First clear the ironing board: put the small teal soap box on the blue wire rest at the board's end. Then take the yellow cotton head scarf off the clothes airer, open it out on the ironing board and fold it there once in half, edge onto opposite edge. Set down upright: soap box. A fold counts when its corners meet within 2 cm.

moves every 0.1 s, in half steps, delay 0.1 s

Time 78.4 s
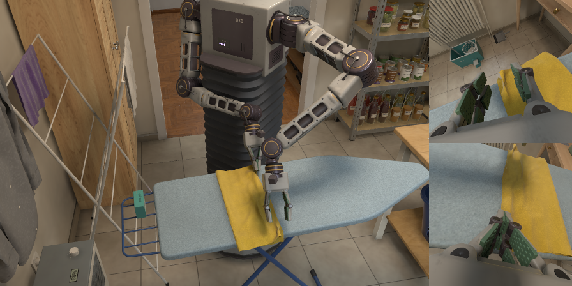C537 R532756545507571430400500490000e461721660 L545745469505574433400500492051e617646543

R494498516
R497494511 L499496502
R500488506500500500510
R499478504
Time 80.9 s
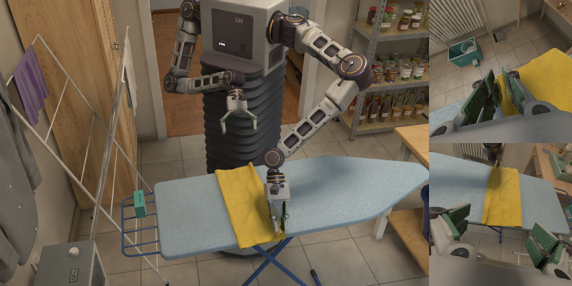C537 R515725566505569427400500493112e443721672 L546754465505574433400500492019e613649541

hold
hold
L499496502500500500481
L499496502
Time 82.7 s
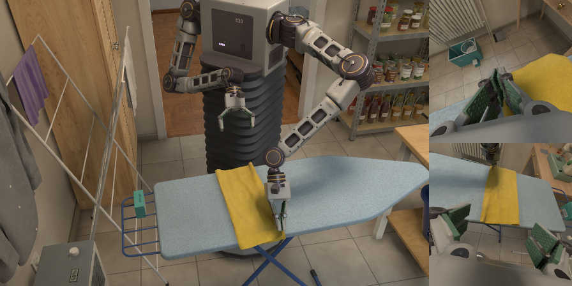C537 R513723567504569427400500494112e442722673 L547752465505575434400500492002e614649542

L511496501
L504506501
L501510502
L499508502500500500513
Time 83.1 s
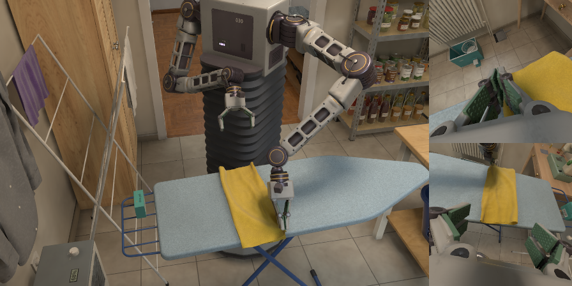C537 R513723567504569427400500494112e442721673 L549752465505575434400500492002e616649543

L497502503
L497496503498500501522
L499494504
hold
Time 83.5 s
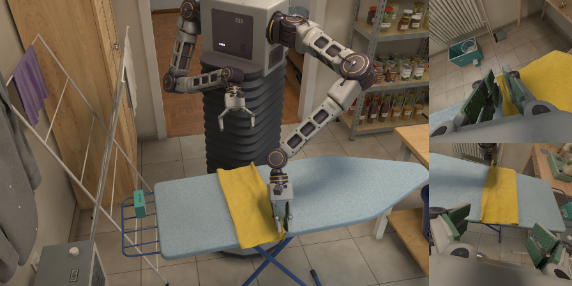C537 R513723567504569427400500494112e442721673 L548754465505574433400500492026e615649543

hold
L499494502
L499484502e494490495
L499472502500500500519e502486499
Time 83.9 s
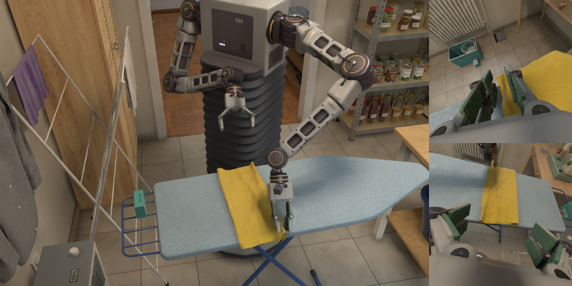C537 R513723567504569427400500494112e442721673 L549753465505574433400500492026e615649543

L499460502
L501456502
L501470502
hold
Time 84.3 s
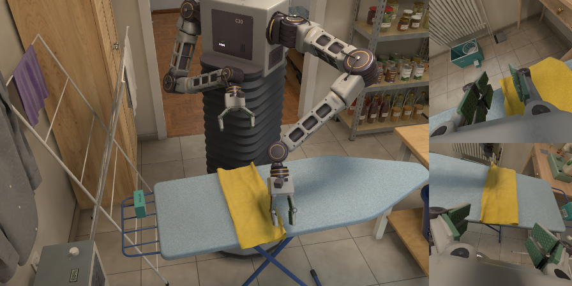C537 R513723567505569427400500494112e443722672 L548746465505574433400499492045e618646544

hold
hold
hold
hold
L507492504499506498507
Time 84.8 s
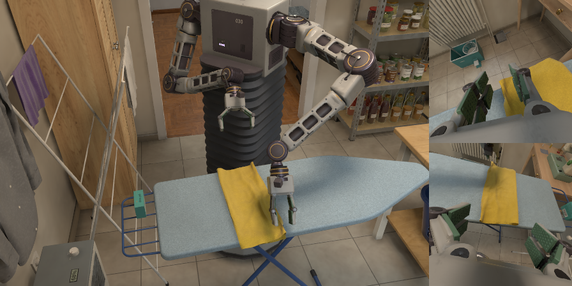C537 R513723567504569427400500494112e443722672 L548746465505574433400500492045e618646544

L517486508498512499524
L528478510494520502500
L538474514494526502528
L546474514492532500500
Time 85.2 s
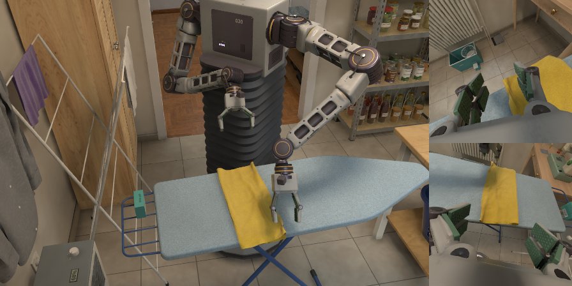C537 R513723567505569427400500494112e443722672 L552743466499573432400500501069e625646548

L543478512490534503513
L544486514492534502500
L542492515492534502507
L541496513493534504500
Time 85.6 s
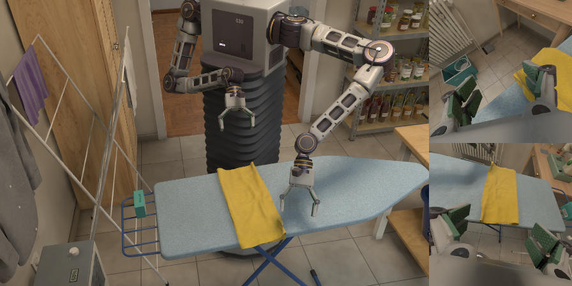C537 R513723567505569427400500494112e442722672 L562740468481569430403499526090e639646561

L541496513493536504507
L542496515493536504500
L542498515493532504506
L531496512495524504500
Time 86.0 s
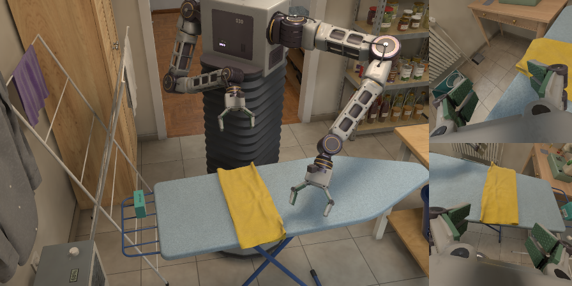C537 R513723567505569427400500494112e442722672 L571740470460564434414499551104e647646572

L519496507497516503500
L512496507496512501500
L514496506496512501500
L514496506496512501503
